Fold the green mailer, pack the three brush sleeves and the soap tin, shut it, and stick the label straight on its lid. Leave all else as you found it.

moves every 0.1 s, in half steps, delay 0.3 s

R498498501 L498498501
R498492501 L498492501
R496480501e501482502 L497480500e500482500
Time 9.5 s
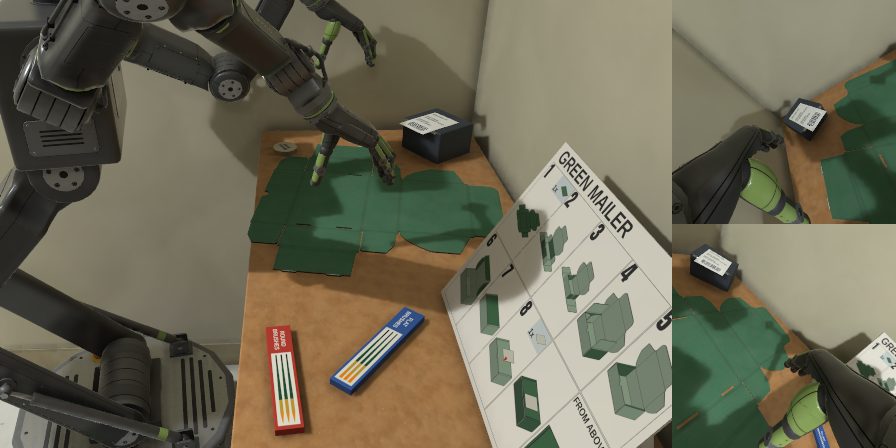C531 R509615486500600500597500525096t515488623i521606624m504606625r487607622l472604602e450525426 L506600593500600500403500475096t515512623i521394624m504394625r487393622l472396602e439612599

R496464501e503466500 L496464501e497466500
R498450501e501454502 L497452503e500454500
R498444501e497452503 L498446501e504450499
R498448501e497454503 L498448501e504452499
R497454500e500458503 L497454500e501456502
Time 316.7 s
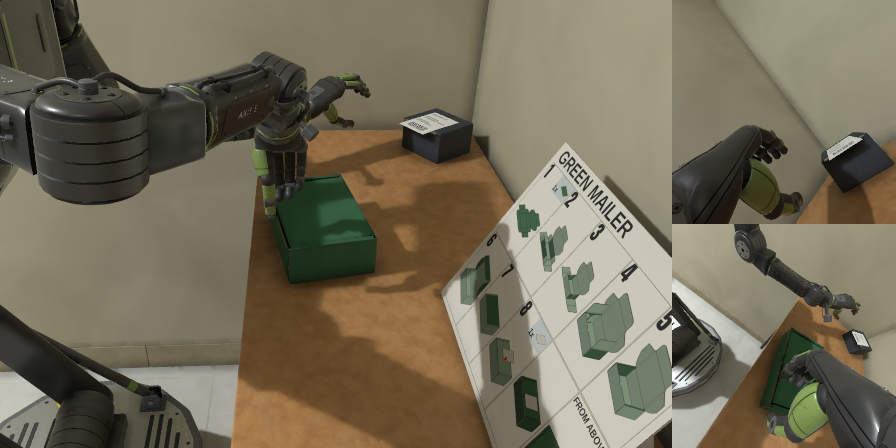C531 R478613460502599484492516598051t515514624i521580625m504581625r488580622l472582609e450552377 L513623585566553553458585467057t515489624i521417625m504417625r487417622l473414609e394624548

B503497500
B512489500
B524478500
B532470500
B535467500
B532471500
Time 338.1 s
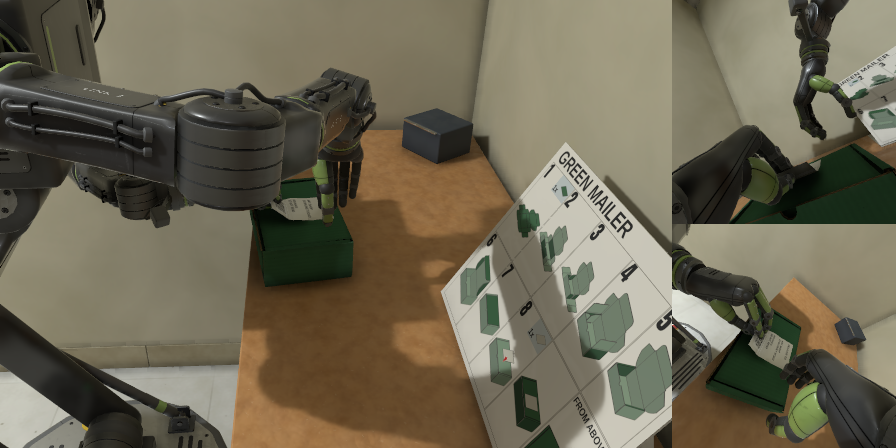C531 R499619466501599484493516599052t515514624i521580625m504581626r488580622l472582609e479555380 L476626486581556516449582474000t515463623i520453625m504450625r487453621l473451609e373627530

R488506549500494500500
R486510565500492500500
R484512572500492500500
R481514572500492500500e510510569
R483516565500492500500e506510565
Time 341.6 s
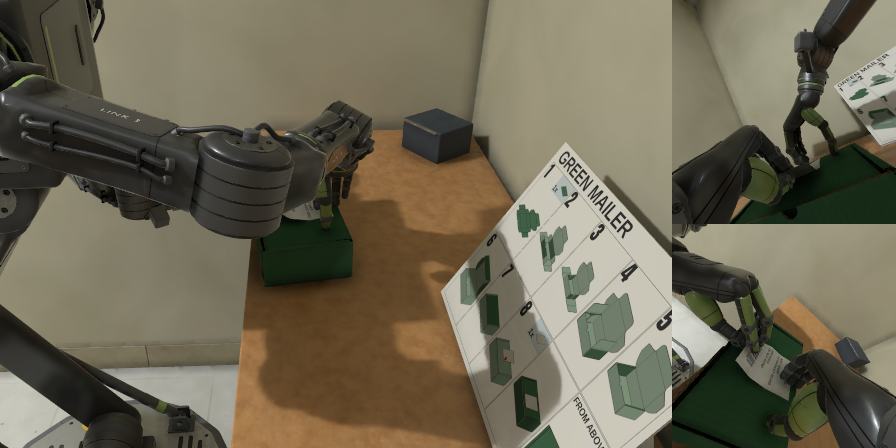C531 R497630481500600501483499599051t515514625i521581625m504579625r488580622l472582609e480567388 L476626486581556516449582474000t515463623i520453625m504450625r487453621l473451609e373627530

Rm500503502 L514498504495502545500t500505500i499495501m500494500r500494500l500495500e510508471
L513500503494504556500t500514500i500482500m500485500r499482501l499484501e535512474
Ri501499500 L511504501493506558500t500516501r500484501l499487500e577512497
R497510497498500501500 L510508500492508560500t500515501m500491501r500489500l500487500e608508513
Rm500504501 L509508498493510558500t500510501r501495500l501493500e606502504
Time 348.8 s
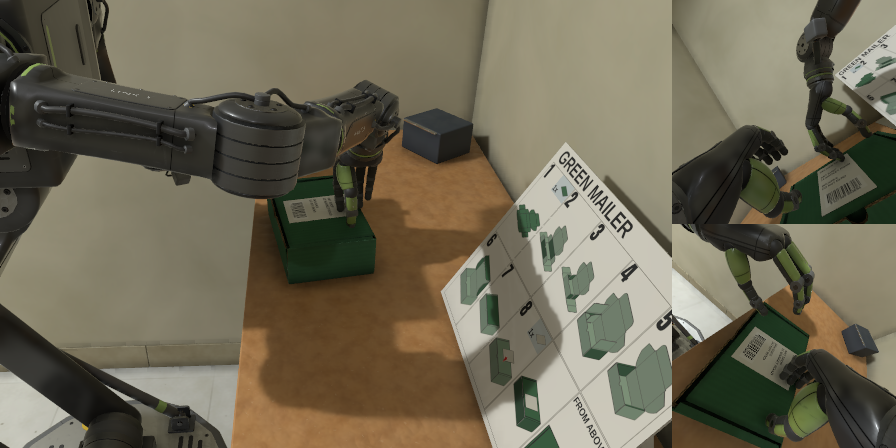C531 R508629480503599485482516597051t515514624i521579625m504579625r488580622l472582609e483563398 L483617504576562519440578485052t515486624i521420625m504420626r488420622l473418609e387620553

R428496484 L542488592500498497500e507446556
R445506486 L533490579
R478514492 L525492559
R495512497 L515496531
L505498509
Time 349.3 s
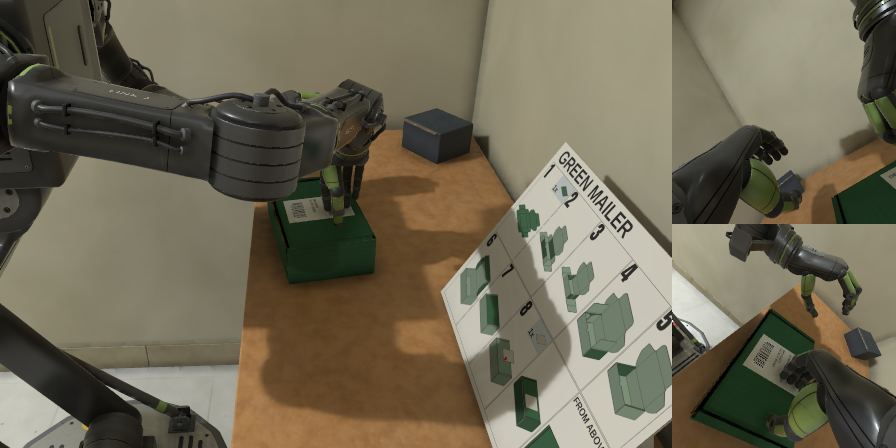C531 R500628479503599485482516597052t515514624i521580625m504581625r488580622l472582609e482561393 L496614530579558520444581485052t515486624i521420625m504420626r488420622l473418609e389606571

R499496496 L500498500
R497488500
R492488522
R487494541
R490506532
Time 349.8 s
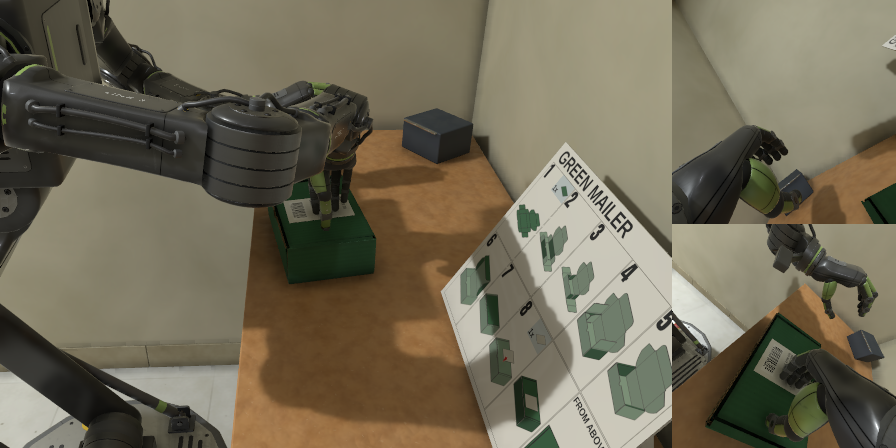C531 R497629478503599485482515597051t515514624i521580625m504580625r488580622l472582609e482561392 L500613539579558520444582485052t515486624i521420625m504420626r488420622l473418609e389601575

R495514509
R497512497
R499506493
R499498493
R499488498
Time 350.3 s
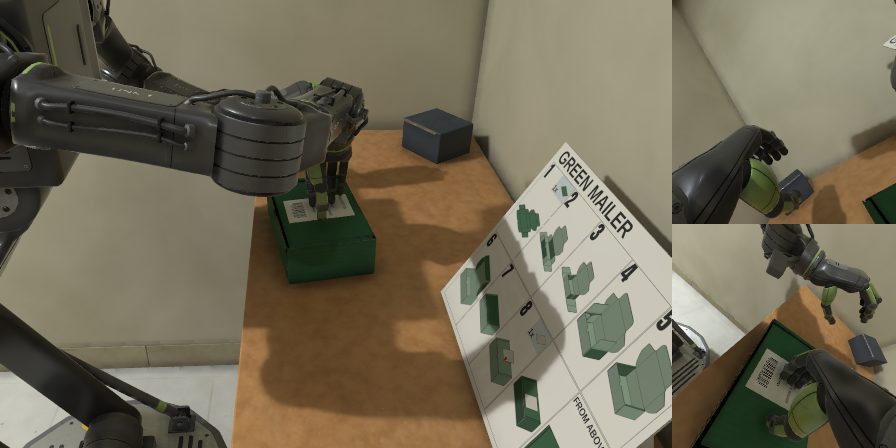C531 R495629484503599484482516597052t515514624i521580625m504580625r488580622l472582609e483562398 L500613539579558520444582485052t515486624i521420625m504420626r488420622l473418609e389601575

R494488521 L499498498
R487492541e504490543
R490506532e502496534
R495514509e500508516
R497510497
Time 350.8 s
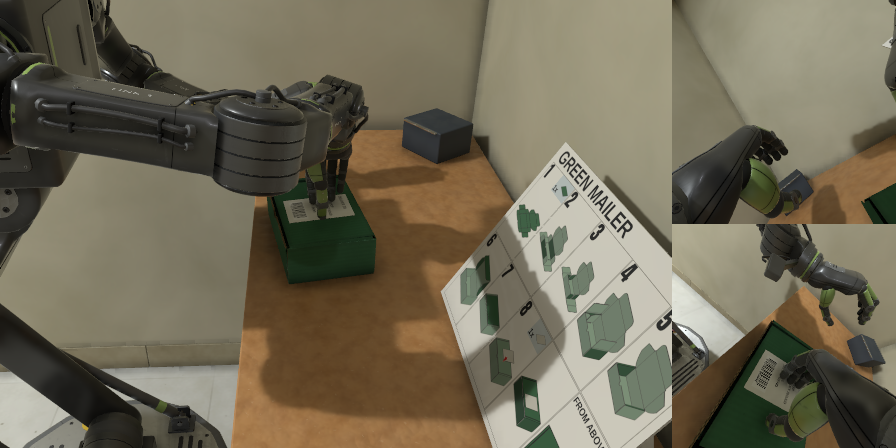C531 R495628485503599485482515597052t515514624i521581625m504581625r488580622l472582609e483562399 L500613539579558520444582485052t515486624i521420625m504420626r488420622l473418609e389601575

hold
R498496494
R492488494
R461490487
R435498481
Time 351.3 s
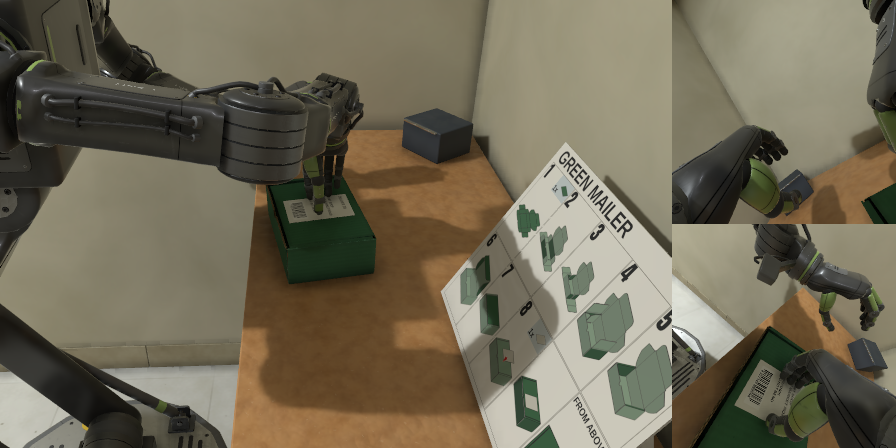C531 R494629491503599485482515597051t515514624i521580625m504580625r488580622l472582609e483561403 L500613539579558520444582485052t515486624i521420625m504420626r488420622l473418609e389601575

R449508485
R482514494
hold
hold
R500496497
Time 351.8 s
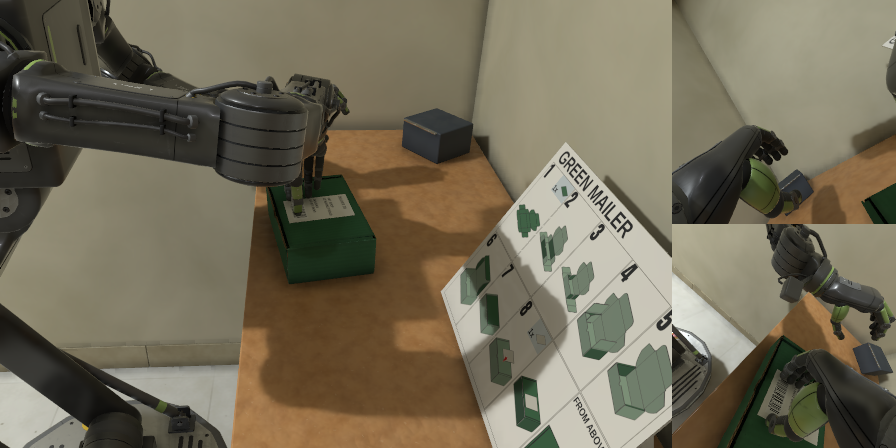C531 R485629488503599485482516597052t515514624i521581625m504581625r488580622l472582609e483560399 L500613539579558520444582485052t515486624i521420625m504420626r488420622l473418609e389601575

R501488492
R506488472
R510494456
R508504465
R501514486e499502496
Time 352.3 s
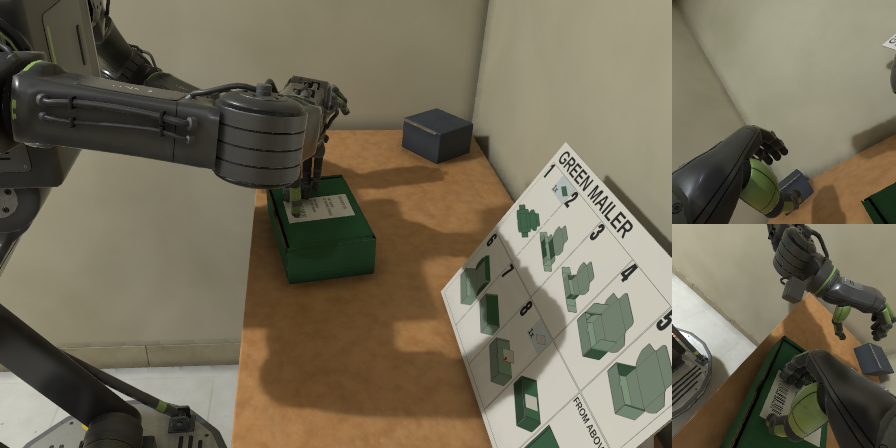C531 R484629488503599485482515597052t515514624i521580625m504580625r488580622l472582609e483560399 L500613539579558520444582485052t515486624i521420625m504420626r488420622l473418609e389601575

R499512498
R500504500
R499496498
R499488493
R504486473
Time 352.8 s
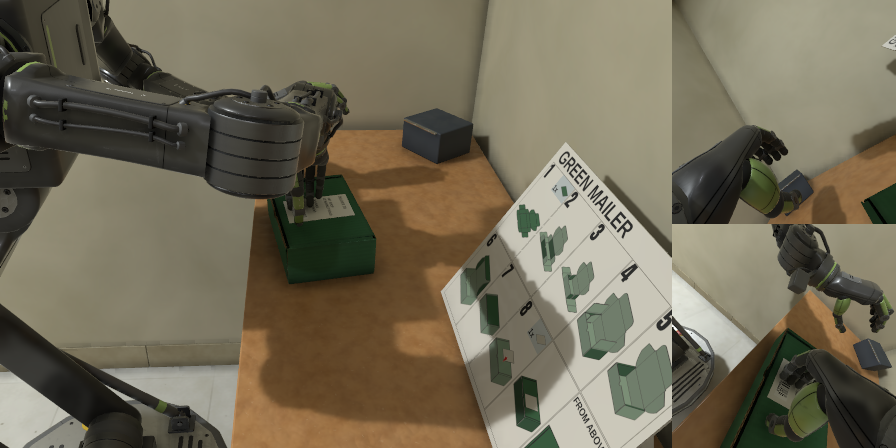C531 R486630482503599485482515597051t515514624i521579625m504579625r488580622l472582609e482560393 L500613539579558520444582485052t515486624i521420625m504420626r488420622l473418609e389601575

R510492456
R508506465
R500516487
hold
hold
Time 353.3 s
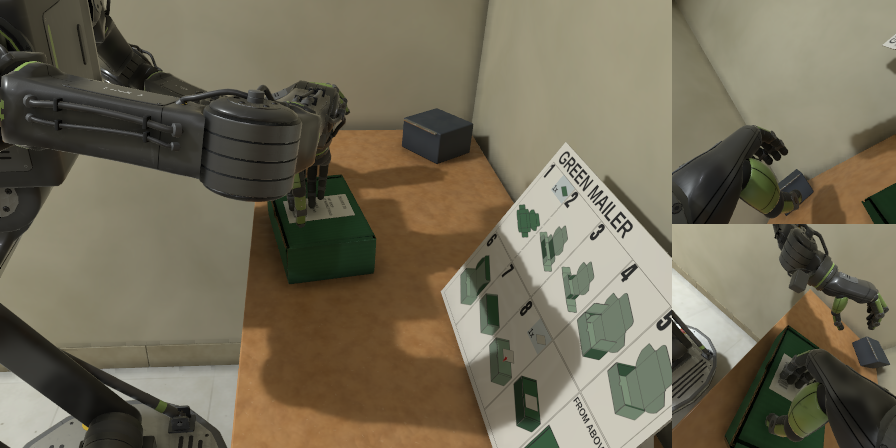C531 R487628478503599485482516597052t515514624i521580625m504580625r488580622l472582609e482559389 L500613539579558520444582485052t515486624i521420625m504420626r488420622l473418609e389601575

R499494498
R499486496
R499486498
hold
hold
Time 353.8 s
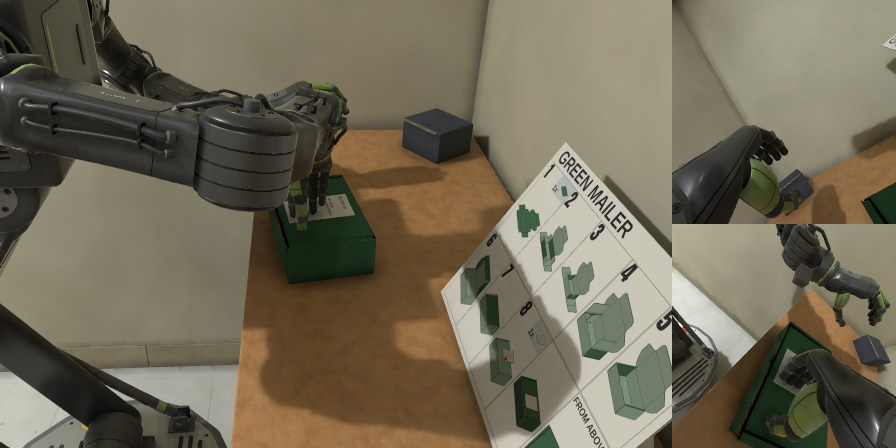C531 R488629476503599485482515597051t515514624i521580625m504580625r488580622l472582609e481560388 L500613539579558520444582485052t515486624i521420625m504420626r488420622l473418609e389601575

hold
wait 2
R499498496
L499498496
R499498496
hold
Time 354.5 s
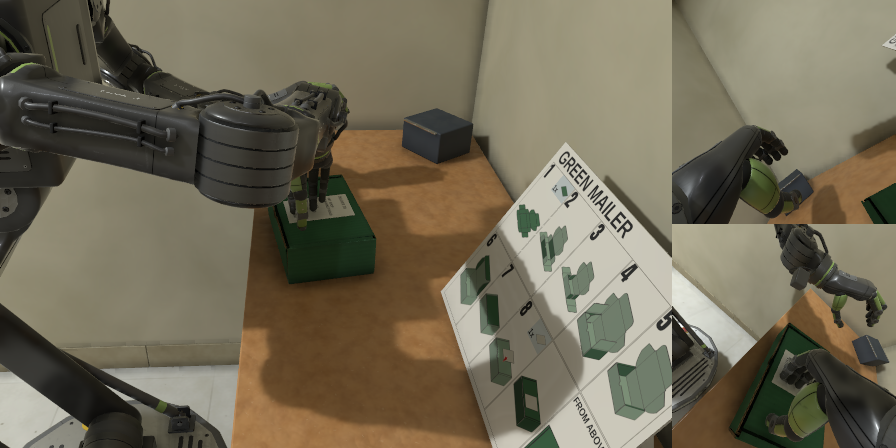C531 R488628476503599485482516597052t515514624i521580625m504581625r488580622l472582609e481559388 L500613539579558520444582485052t515486624i521420625m504420626r488420622l473418609e389601575

hold
hold
R500476490t500489500i500510500m500510500r500511500l500510499
R504452479502502499500
R513442456507512499500e486468442
R523446433514522499500e472474412
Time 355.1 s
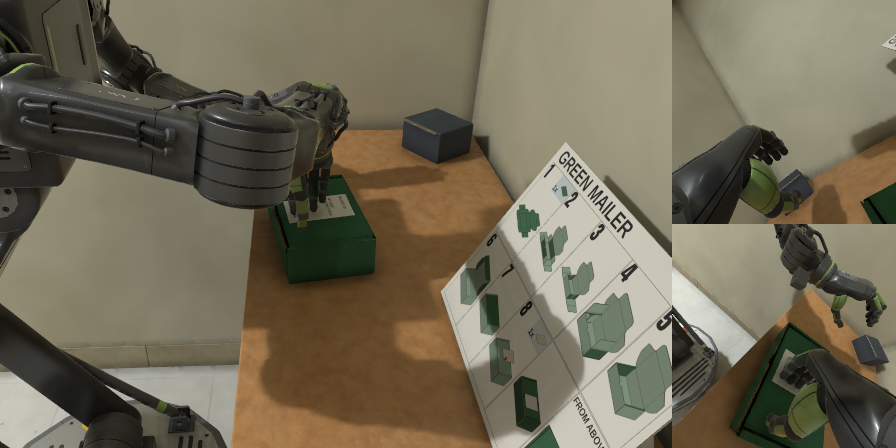C531 R488628475503599485482516597052t515514624i521580625m504581625r488580622l472582609e481559387 L500613539579558520444582485052t515486624i521420625m504420626r488420622l473418609e389601575

R532458412523532500500e453494389
R537470403529540497500e436508380
R539476402530544499500e424508384
R537476406529542497500
R530478419524536498500
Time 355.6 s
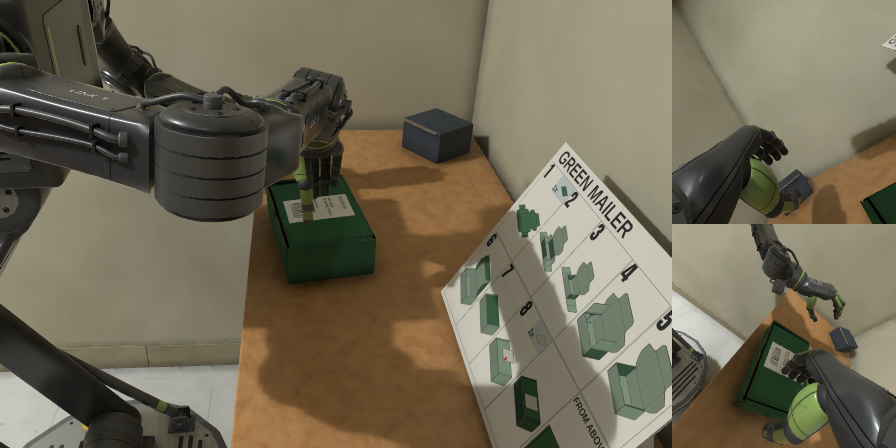C531 R492616464503600492494508599072t515503624i521590625m504590625r488591622l472592608e475554368 L500614539579558520444582485052t515486624i521420625m504420626r488420622l473418609e389602575

R522484438519528498500
R512492467510514500500
R504496489503504500500 L498498501
hold
hold
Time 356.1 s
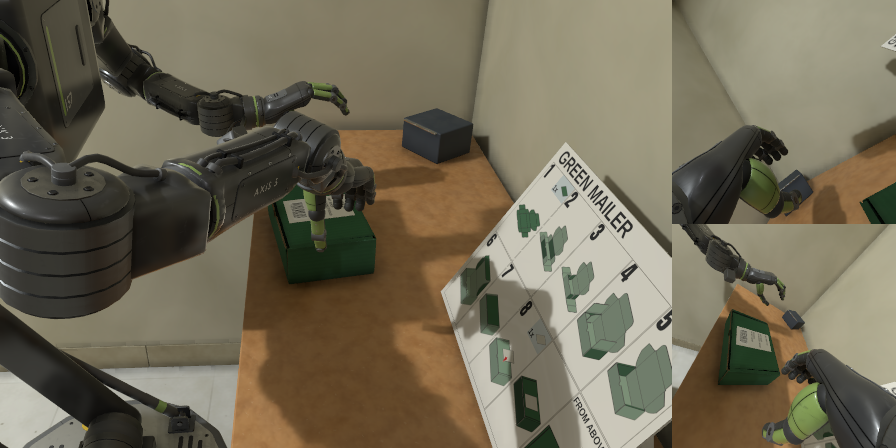C531 R502609440507598518532480593073t515503624i521590625m504590625r488591622l472592608e455556344 L500613538579558520444582485052t515486624i521420625m504420626r488420622l473418609e389601575

hold
hold
hold
R497498503
hold
hold
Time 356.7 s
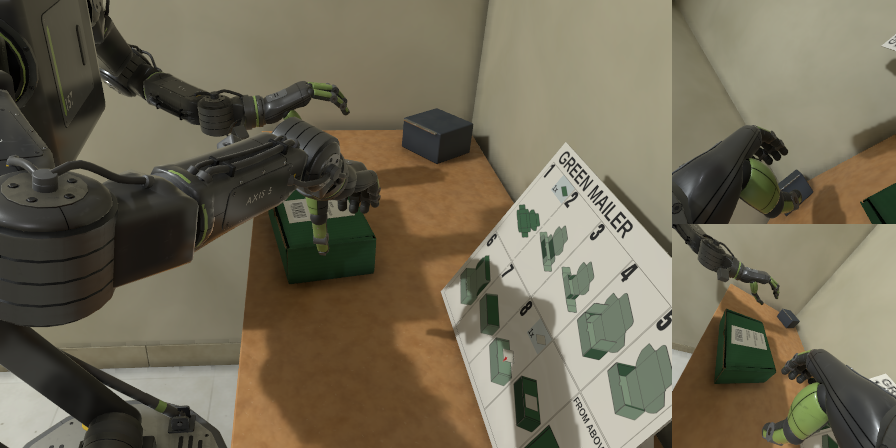C531 R503609438507598519534479592073t515503624i521590625m504590625r488591622l472592608e454556343 L500613538579558520444582485052t515486624i521420625m504420626r488420622l473418609e389601575

hold
R499506534493490501500t500511500i500494500m500495500r500490500l500492501
R500516572486478501500
R501524605478470502500t500505500i500494500m500495500r500496500l500493501e591496599
R500528624474464500500t500503500i500495500m500495500r500497500e595492626
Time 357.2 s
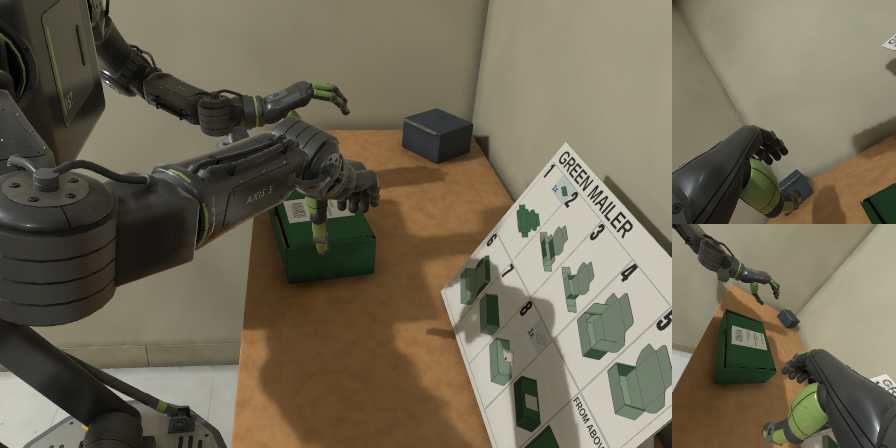C531 R503609439507598519534479592073t515503624i521590625m504590625r488591622l472592608e454556343 L500613538579558520444582485052t515486624i521420625m504420626r488420622l473418609e389601575

R499528632473462501500i500496500m500495500e586498647
R496526632473462501500t500503500i500499500m500499500e569502661
R497528626474462500500t500508499i500496500m500499500e547510665
R497534613477466500500t500502500i500498500m500499500e526518662
R495540573487478500500t500499500i500499500m500498500e507522607
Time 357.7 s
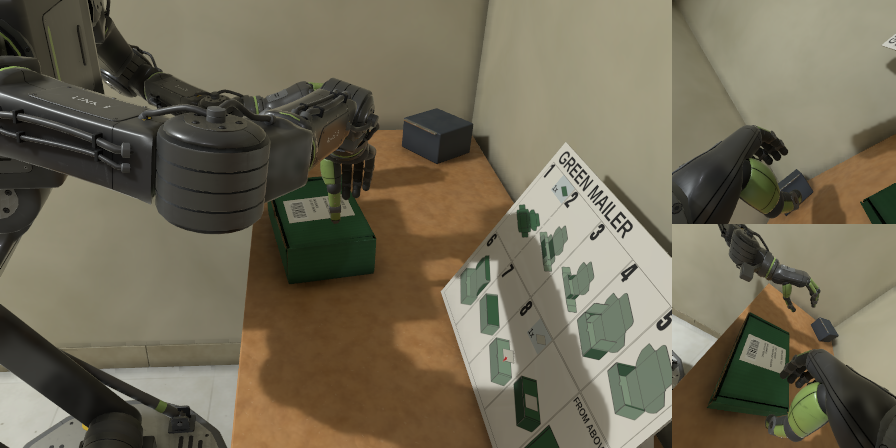C531 R503617469501600498503502600054t515513624i521581625m504582625r488581622l472583610e476556372 L500613539579558521444582485052t515486624i521420625m504420626r488420622l473418609e389602575

R496544527i500501500
R499536498
R499520496502500499500
R499508498t500499500
hold
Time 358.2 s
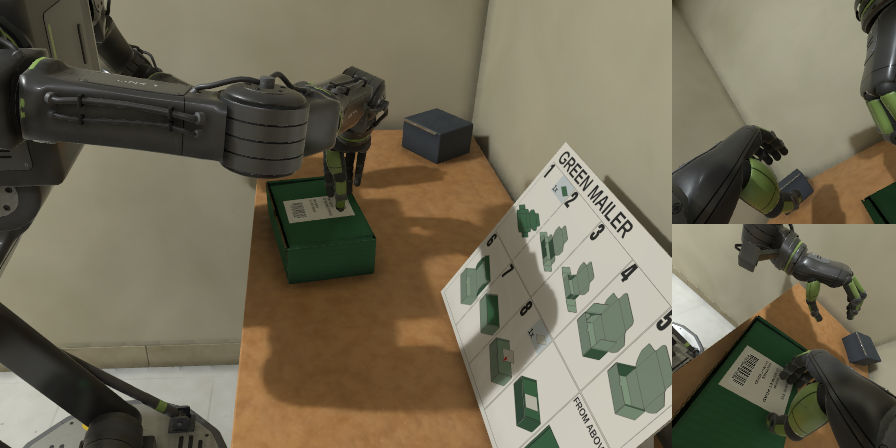C531 R503628489502599484482516597051t515514624i521580625m504581625r488581622l472583610e483561405 L500614539579558520444582485052t515486624i521420625m504420626r488420622l473418609e389601575

R499506496
Ri500502500
Rm500502501
Ri500503501m499503501
R499504496
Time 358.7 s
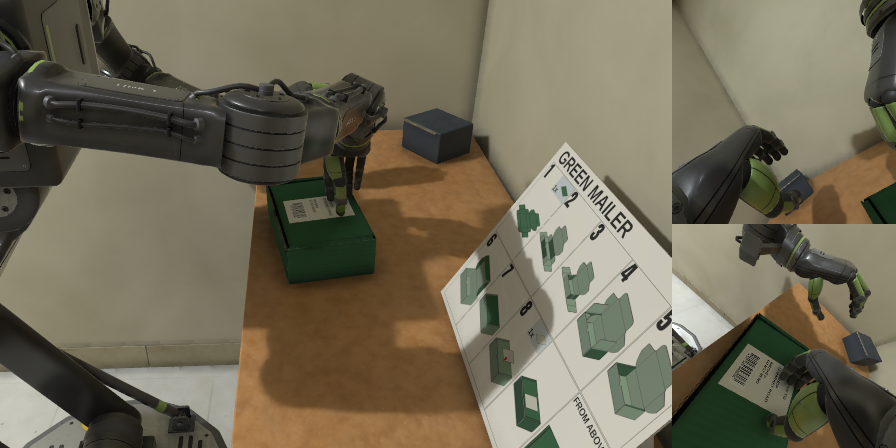C531 R503629490503599485482515597050t515514624i521579625m504579625r488581622l472583610e483562405 L500613539579558520444582485052t515486624i521420625m504420626r488420622l473418609e389601575

R499496496i500503501
R498482494m500503501
R496454480i500503500
R497432458502504499500i500500499m500499500
R499436426509516498500i500499499e495460409
R499452398517528499500e479476370
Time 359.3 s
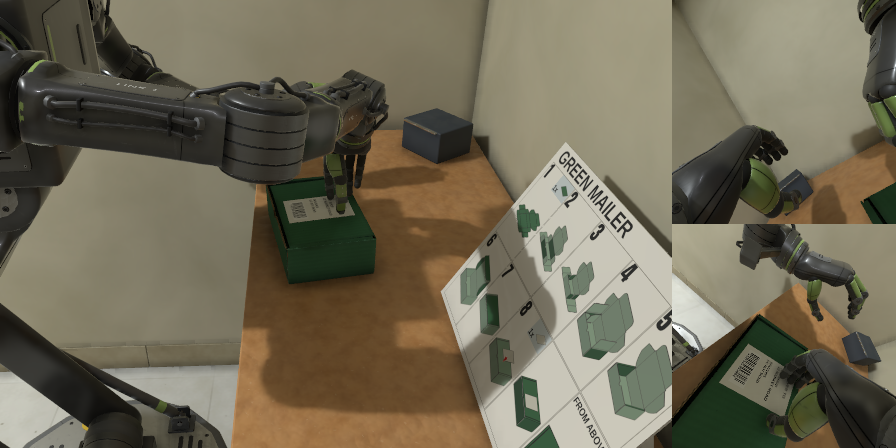C531 R503627489503599485482515597053t515514624i521582626m504582626r488581622l472583610e483562405 L500614539579558520444582485052t515486624i521420625m504420626r488420622l473418609e389601575

R498468380526534500500i500499500e459492348
R497476376530538499500
R496480374527542499500
R497478379527540499500
R496484397523532500500
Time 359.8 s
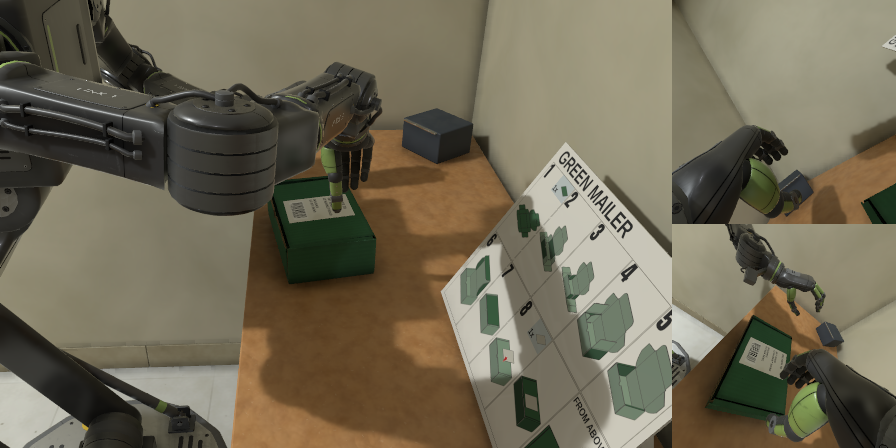C531 R503613465503600499503501600052t515513624i521581625m503581626r488581622l472583610e478554376 L500613538579558520444582485052t515486624i521420625m504420626r488420622l473418609e389601575

R498488422517526499500
R499492457508514501500
hold
R501500502500500500500
hold
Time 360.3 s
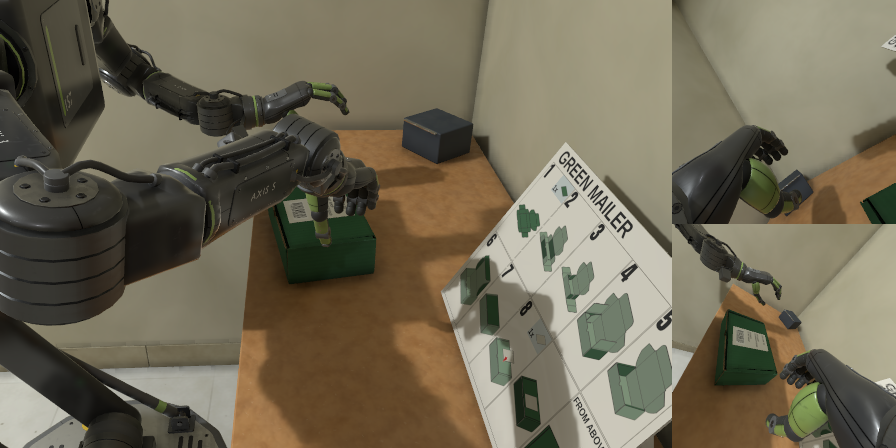C531 R503609439508598519534479592052t515513624i521580625m503581626r488581622l472583610e455557344 L500613538579558520444582485052t515486624i521420625m504420626r488420622l473418609e389601575

R497498500
hold
hold
hold
hold
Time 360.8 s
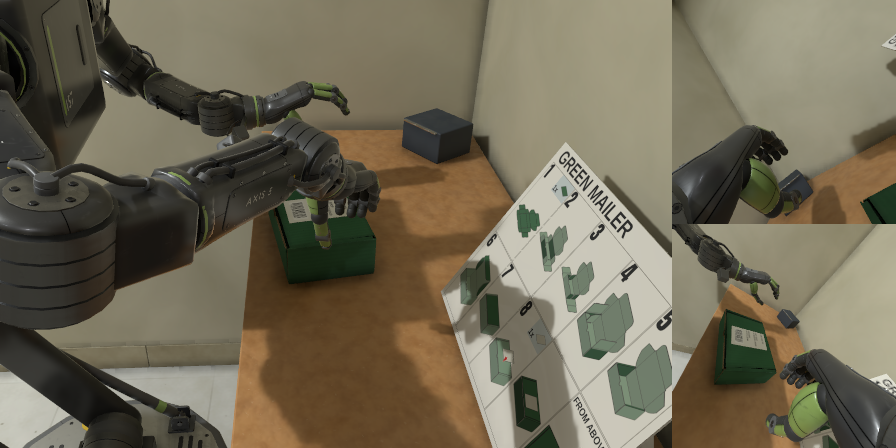C531 R503609439507598520534479592052t515513624i521580625m503581626r488581622l472583610e454557343 L500613538579558520444582485052t515486624i521420625m504420626r488420622l473418609e389601575

hold
hold
hold
hold
hold
